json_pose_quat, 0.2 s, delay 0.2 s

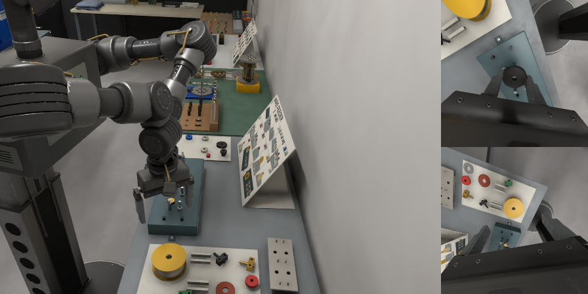R 491 -171 1122, 0 0 -100, -71 -71 0, 110. L 406 44 993, 0 0 -100, -90 44 0, 46. Camera 752 -736 1705, -19 82 -54, 97 25 4
{"right": {"position": [0.491, -0.171, 1.122], "rotation": [0.001, -0.924, 0.382, 0.000], "gripper": 0.110}, "left": {"position": [0.406, 0.044, 0.993], "rotation": [0.000, -0.529, 0.849, 0.001], "gripper": 0.046}}

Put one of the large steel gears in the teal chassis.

{"left": {"position": [0.406, 0.044, 0.969], "rotation": [0.000, -0.529, 0.849, -0.001], "gripper": 0.041}}
